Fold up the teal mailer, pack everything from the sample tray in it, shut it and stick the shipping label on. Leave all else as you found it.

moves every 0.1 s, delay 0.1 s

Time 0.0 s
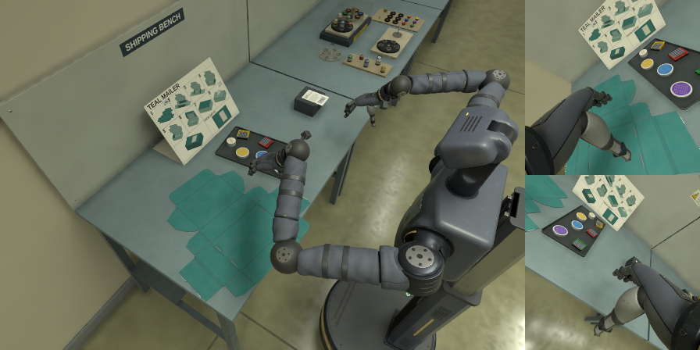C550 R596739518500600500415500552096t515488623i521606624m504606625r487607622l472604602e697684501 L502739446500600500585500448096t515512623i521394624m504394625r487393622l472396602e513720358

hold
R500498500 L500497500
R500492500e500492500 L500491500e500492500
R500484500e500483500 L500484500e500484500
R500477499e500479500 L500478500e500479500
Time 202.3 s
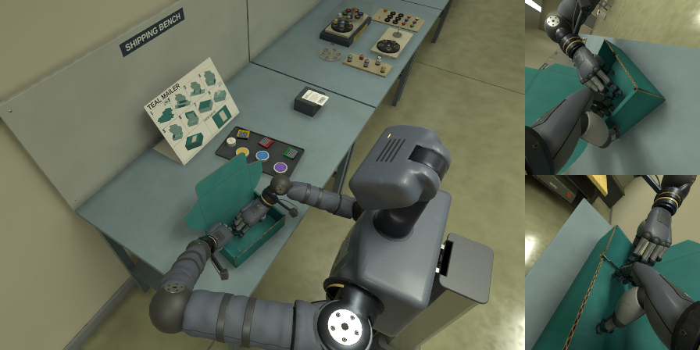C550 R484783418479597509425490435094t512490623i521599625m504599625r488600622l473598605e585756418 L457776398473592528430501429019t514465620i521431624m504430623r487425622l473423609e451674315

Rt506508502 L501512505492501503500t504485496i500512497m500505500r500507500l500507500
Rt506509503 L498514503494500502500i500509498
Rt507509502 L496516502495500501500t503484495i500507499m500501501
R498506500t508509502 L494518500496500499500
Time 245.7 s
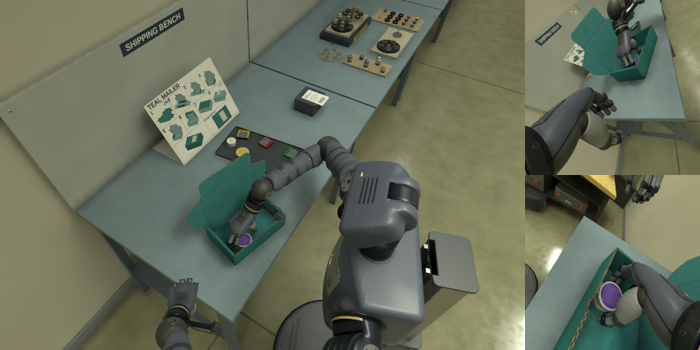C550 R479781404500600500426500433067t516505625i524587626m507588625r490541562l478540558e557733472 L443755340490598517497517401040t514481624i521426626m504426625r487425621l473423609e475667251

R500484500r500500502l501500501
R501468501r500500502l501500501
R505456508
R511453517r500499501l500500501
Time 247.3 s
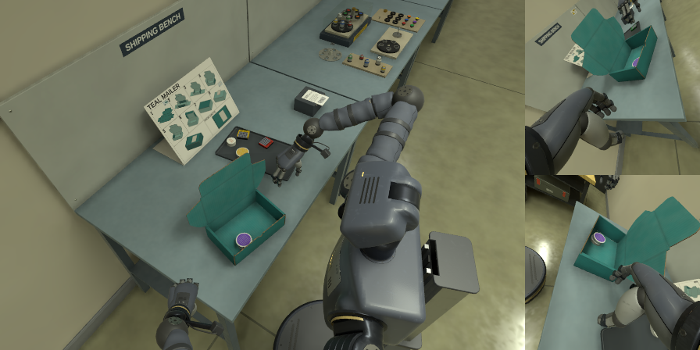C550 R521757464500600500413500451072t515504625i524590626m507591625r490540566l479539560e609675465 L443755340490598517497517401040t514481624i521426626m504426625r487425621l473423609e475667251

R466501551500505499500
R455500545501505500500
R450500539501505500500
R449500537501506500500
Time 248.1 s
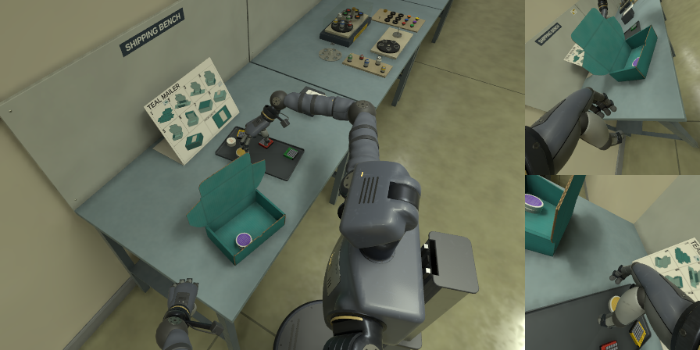C550 R485758504500600499406500466072t515504625i524590626m507591625r490540566l479539560e573705480 L443755340490598517497517401040t514481624i521426626m504426625r487425621l473423609e475667251

R471519537
R479522526501501500500
R489515513
R496505504
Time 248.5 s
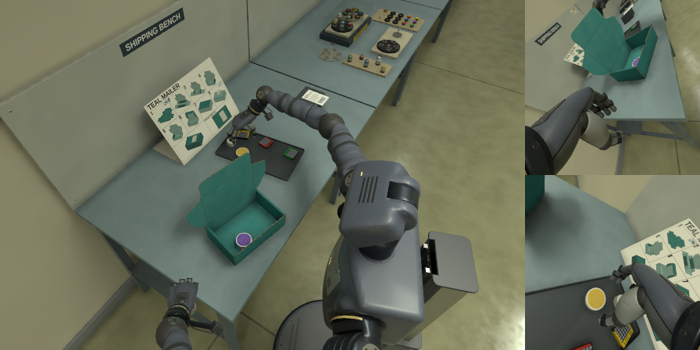C550 R474766519500600499405500469072t515504625i524590626m507591625r490540566l479539560e554713478 L443755340490598517497516401040t514481624i521426626m504426625r487425621l473423609e475667251

hold
hold
R499511496
R498523492
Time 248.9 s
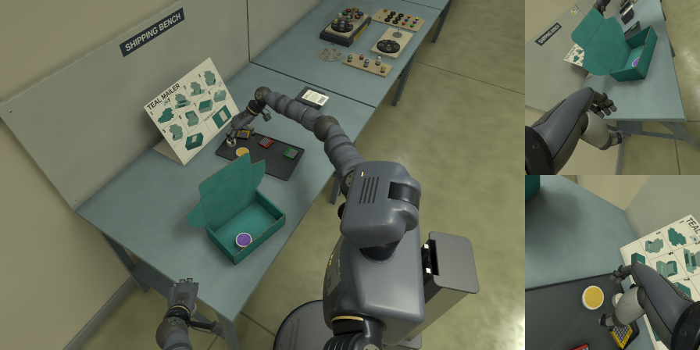C550 R474767519500600500405500469072t515504625i524590626m507591625r490540566l479539560e554714477 L443755340490598517497517401040t514481624i521426626m504426625r487425621l473423609e475667251

R498530492
R499531495
R500527497
R500520499
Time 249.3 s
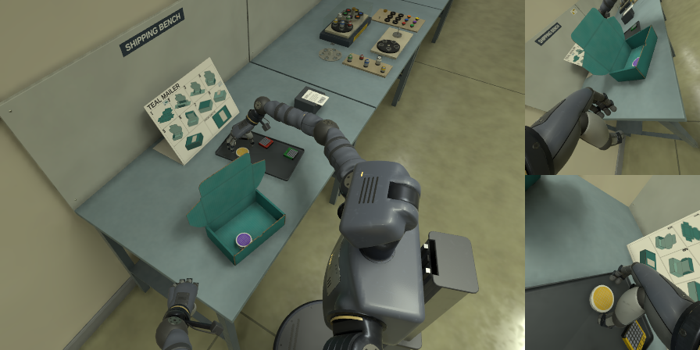C550 R473780516500600500405500469072t515504625i524590626m507591625r490540566l479539560e553719476 L443755340490598517497517401040t514481624i521426626m504426625r487425621l473423609e475667251

R500510500
hold
hold
R500501500t500503500i500497500m500496500
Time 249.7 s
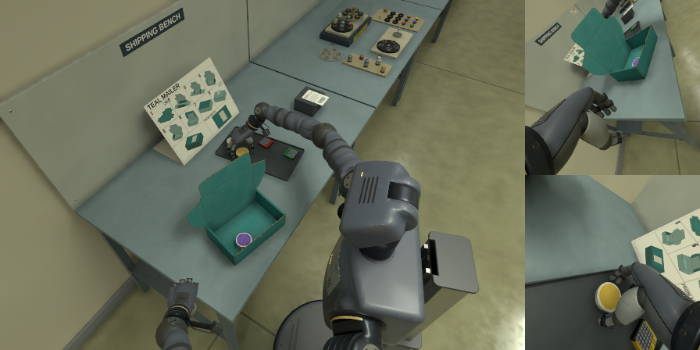C550 R473784516500600500405500469072t515504625i524590626m506590625r490540566l479539560e552721476 L443755340490598517497517401040t514481624i521426626m504426625r487425621l473423609e475667251

Rt500511500i500489500m500489500
Rt500507500i500495500m500493500
Rt501511500i499496500m500495500r500500499l500500499
Rt502527495i499488498m499488497r500500497l500500497
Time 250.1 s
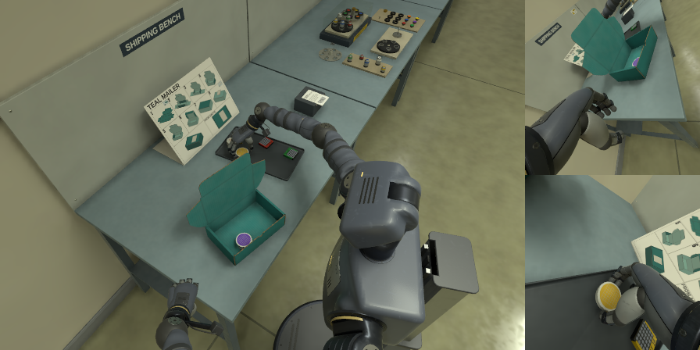C550 R473784516500600500405500469056t515512625i524583626m506583625r490540566l479539560e552721476 L443755339490598517497517401040t514481624i521426626m504426625r487425621l473423609e475667251

Rt503540489i498480497m499480495l501500497
R500499500i499480497r500500497
R500490500t502533491i499481497r500500497l501501498
R500478500t502525494i499485498m500485497l501500498
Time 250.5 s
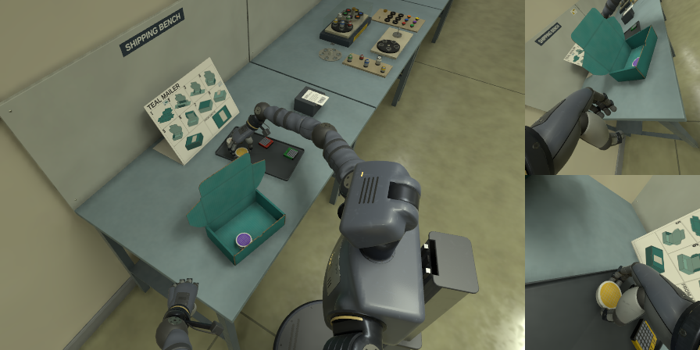C550 R473782516500600500405500469051t515516624i524582625m506581625r490540562l479540556e553720476 L443755340490598517497516401040t514481624i521426626m504426625r487425621l473423609e475667251

R500466500t501517497i499489499m500489499r500500497l500500498e507484506
R501463500t500508499i499494500m500494500l500500498e507482506
R501476499t500501500i500499500m501498500r500501497l500500498
R500492499t500501500r500501499l500501499
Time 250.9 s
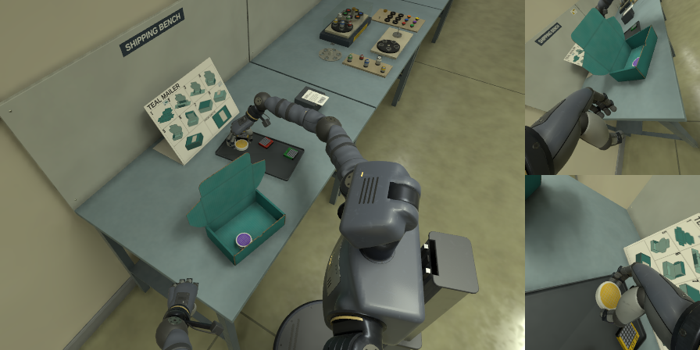C550 R473769516500600500405500469053t515513624i524581625m506580625r490540559l479540553e556714478 L443755339490598517497517401040t514481624i521426626m504426625r487425621l473423609e475667251

Rt500503500i500498500r500501501l500501501
Rt501508500i499496500m500496500r500501503l500500502
R501498499t501515499i499494500m499494499r499501501
R508489495t502521497i499490499m499490498r499501499l500500499
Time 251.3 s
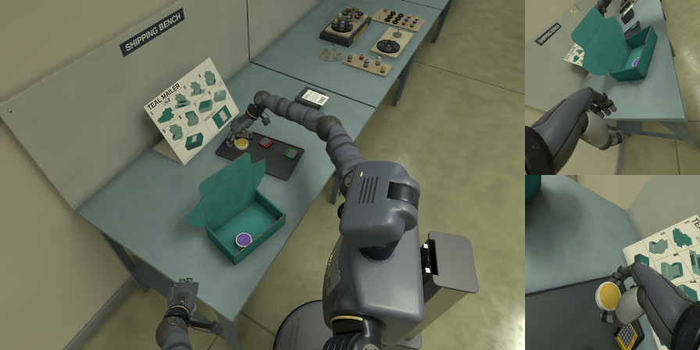C550 R473769516500600500405500469053t515513625i524581626m506580626r490541560l478540555e556714478 L443755340490598517497516401040t514481624i521426626m504426625r487425621l473423609e475667251

R517480491r500501497l500501498
R527475485500499500500t501517497i499491499m500491498
R535475479500497500500t500514498i499492499m500492498r500501498l500501498
R541484475499495500500t500512498i499493499m500493498r500501498
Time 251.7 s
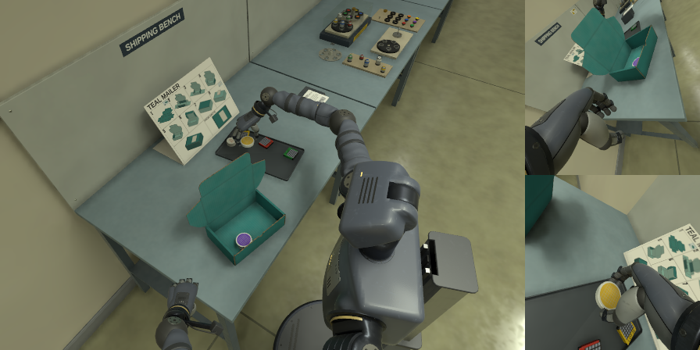C550 R484759510500600501406501467052t515513624i524581625m506580625r490542558l478541553e573705480 L443755340490598517496516401040t514481624i521426626m504426625r487425621l473423609e475667251

R544493472499495500500t500510499i500495500m500495499
R543498470499495500500t501510499
R541500467499494500500i500496500l500500499
R538501464499494500500t501511499i499495499
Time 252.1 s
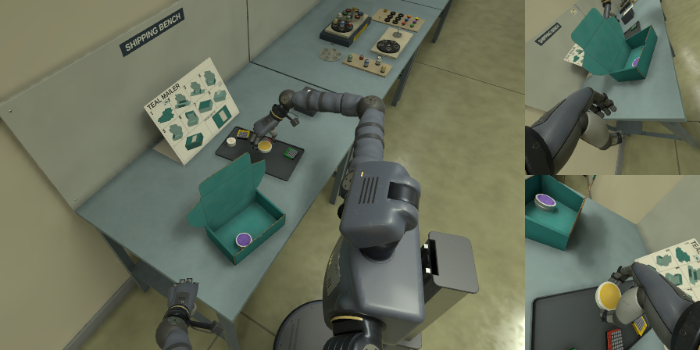C550 R503757496500600501409500459053t515513624i524581626m506580625r490543556l478542551e591688476 L443755340490598517497517401040t514481624i521426626m504426625r487425621l473423609e475667251

R535500461499495500500t500512499
R531500457499495500500
R527500455499495500500
R522500453499496500500
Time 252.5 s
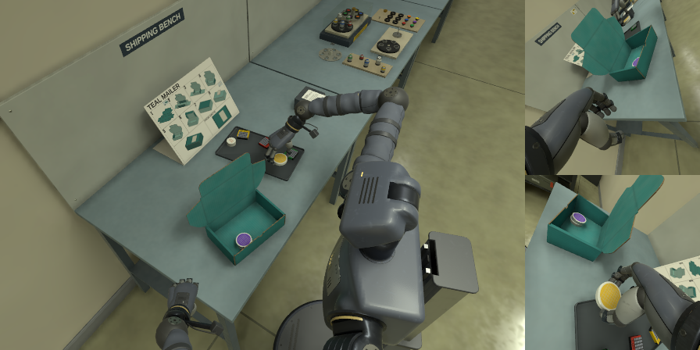C550 R516757478500600500412500453053t514513624i523581625m506580625r490543556l478542551e603676468 L443755340490598517497517401040t514481624i521426626m504426625r487425621l473423609e475667251

R516500451500496500500
R507500449500495500500
R498500449499495499500
R488500451499496499500
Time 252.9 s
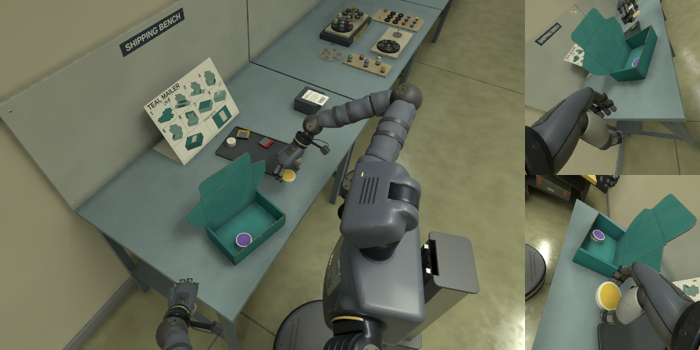C550 R520757455500600501415500447053t514513624i523581625m506580625r490543556l478542551e606670465 L443755339490598517497517401040t514481624i521426626m504426625r487425621l473423609e475667251

R480500453499496500500
R473500456499495500500
R468500459500495500500
R466501459500495500500
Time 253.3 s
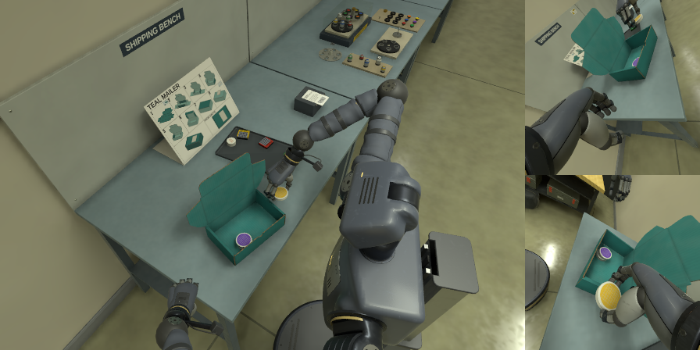C550 R508757436501600501419501441053t514513624i523581625m506580625r490543556l478542551e593672472 L443755340490598517497516401040t514481624i521426626m504426625r487425621l473423609e475667251

R467501459499494500500
R471499464499495501500
R474499470500497502500e473592507
R474501470500497501500e462588496
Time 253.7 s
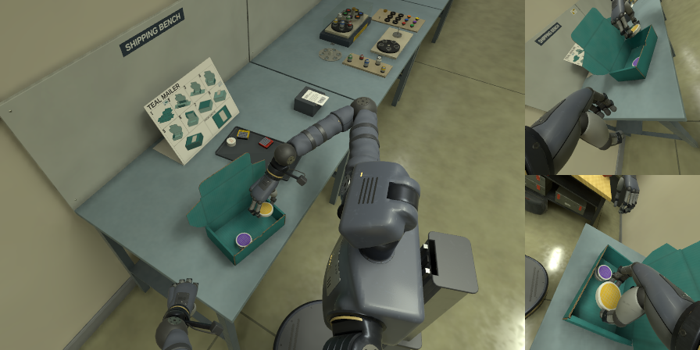C550 R495758420501600500424500435053t514513624i523581625m506580625r490543556l478542551e579705479 L443755340490598517497516401040t514481624i521426626m504426625r487425621l473423609e475667251

R469504466500497500500e449577487
R467511466
R470522471500499501500
R478530480500499501500
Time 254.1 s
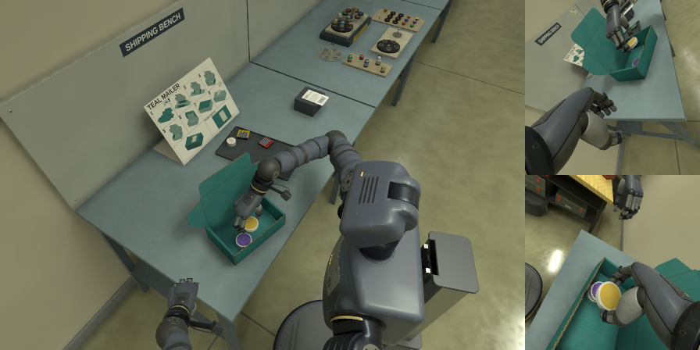C550 R481763406501600500426500433053t514513624i523581625m506580625r490543556l478542551e559733472 L443755339490598517497517401040t514481624i521426626m504426625r487425621l473423609e475667251

R491533491
R499530499
R501521501
R501513500t501507499i500497500m500496499
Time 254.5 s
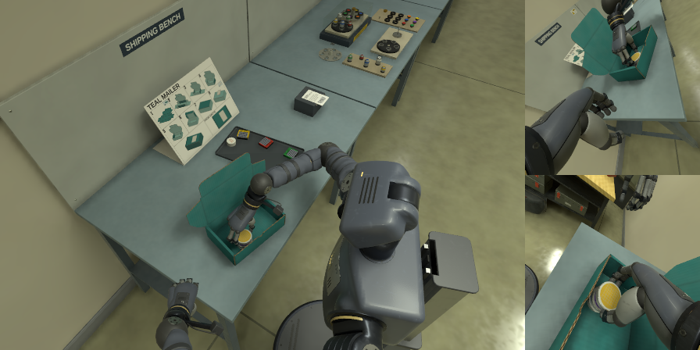C550 R479775404500600500426500432053t514513624i523581625m506580625r490543556l478542551e558739469 L443755340490598517497516401040t514481624i521426626m504426625r487425621l473423609e475667251

Rt500501500i500499500m500499500
R500501500t500499500i500501500m500501500
Rt500498500i500503500m500503500
Rt500497500i500504500m500504500
Rt500494500i500506500m500506500r500499501l500499501
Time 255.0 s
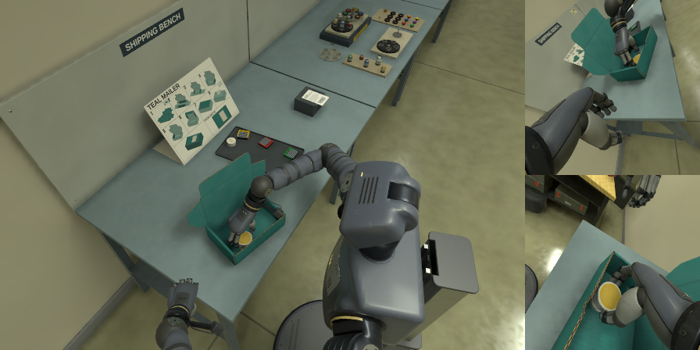C550 R479777404500600500426500432057t514511624i524583625m506582625r490543556l478542551e558739469 L443755340490598517497517401040t514481624i521426626m504426625r487425621l473423609e475667251

Rt500495500i500504500m500505500r500500503
Rr500498506l501498505
Rr500499503l501499504
Rt501500500r500497504
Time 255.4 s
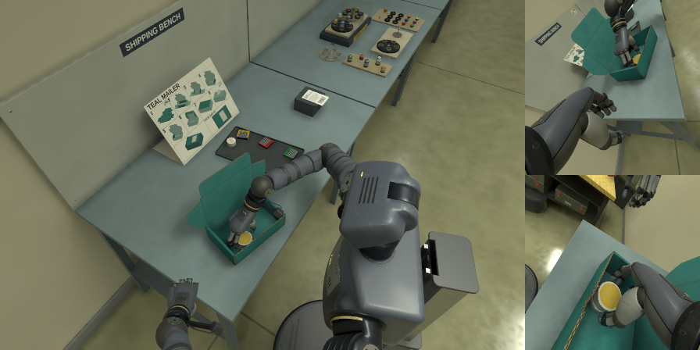C550 R479777404500600500426500432067t514505624i524588625m506588625r490542561l478540554e558739469 L443755340490598517497517401040t514481624i521426626m504426625r487425621l473423609e475667251

Rr500498504l501500504
Rl501499504
hold
Rr500501501
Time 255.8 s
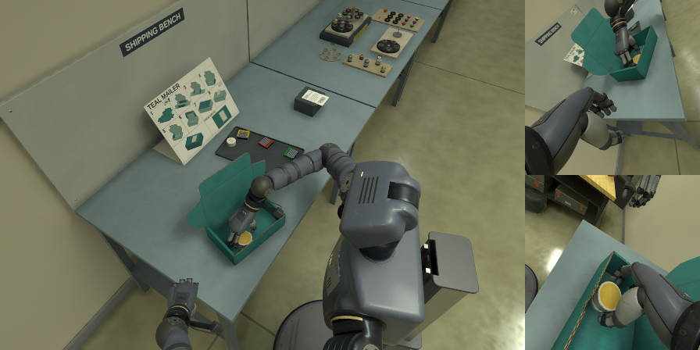C550 R479777404500600500426500432067t515505624i524588625m506588625r490539565l479539559e558739469 L443755340490598517497517401040t514481624i521426626m504426625r487425621l473423609e475667251

hold
R500494500t500501500i500499500m500499500r500501501
R500480500
R503466504
R510460515t500501500
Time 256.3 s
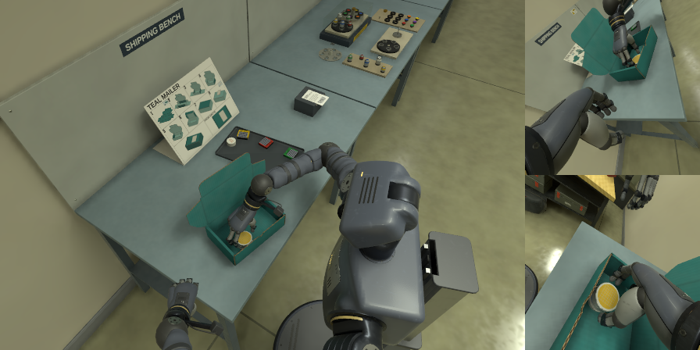C550 R479771405500600500426500432066t515506624i524587625m506587625r490540566l479539559e557736470 L443755340490598517497517401040t514481624i521426626m504426625r487425621l473423609e475667251

R517464527500502500500
R524477538500509500500
R528489543500514499500
R528496538500514499500
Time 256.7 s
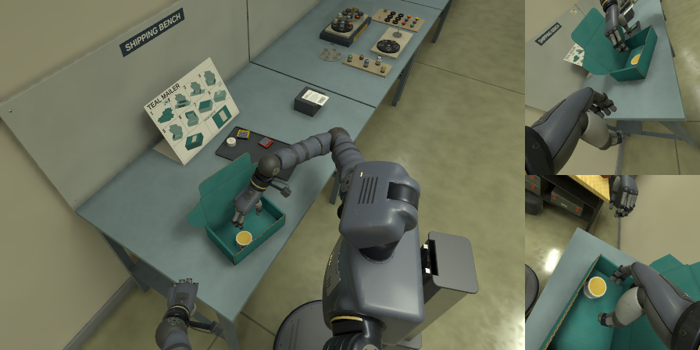C550 R487758418500600500420500440065t515507624i524587625m506587625r490540566l479539559e574714478 L443755340490598517497517401040t514481624i521426626m504426625r487425621l473423609e475667251

R526499531500514500500e538407500
R526500530500515500500e529413488
R532499536500517500500e532421477
R539499542500519500500e535432469
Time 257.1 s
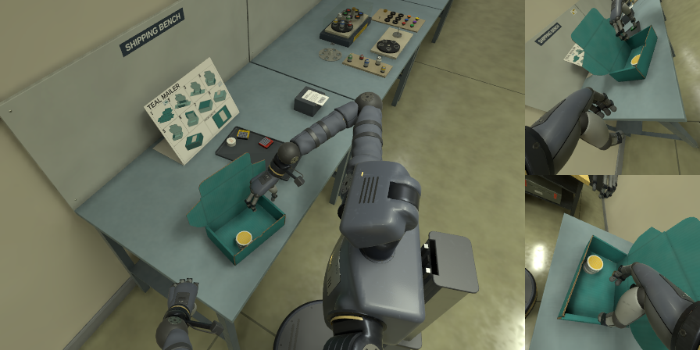C550 R499758432500600500409500459065t515507624i524587625m506587625r490540566l479539559e590676474 L443755339490598517497517401040t514481624i521426626m504426625r487425621l473423609e475667251

R542499546500520500500e533444465
R542500546500520500500e529459467
R535500549500519499500e529479474
R527500553500519499500e528498483
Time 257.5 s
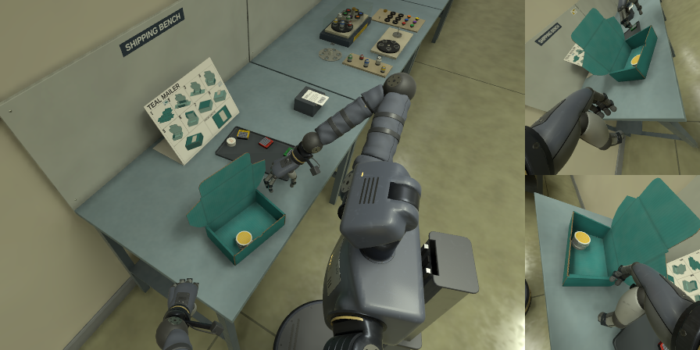C550 R518757452499600500401499488065t515507624i524587625m506587625r490540566l479539559e604658460 L443755340490598517497517401040t514481624i521426626m504426625r487425621l473423609e475667251

R513500558500519499500e516506494
R500500560500519499500
R490501560501519499500
R484500559501519499500
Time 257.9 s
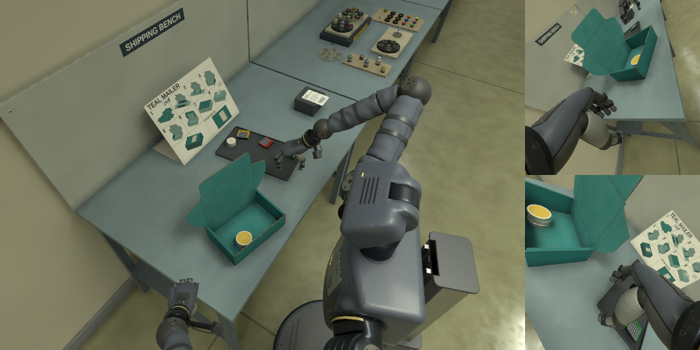C550 R522757478500600499402500518065t515507624i524587625m506587625r490540566l479539559e605660460 L443755340490598517496517401040t514481624i521426626m504426625r487425621l473423609e475667251

R479500558501520500500
R477500557501521500500
R476500557500521500500e460501516
R476501557500520500500e464510516
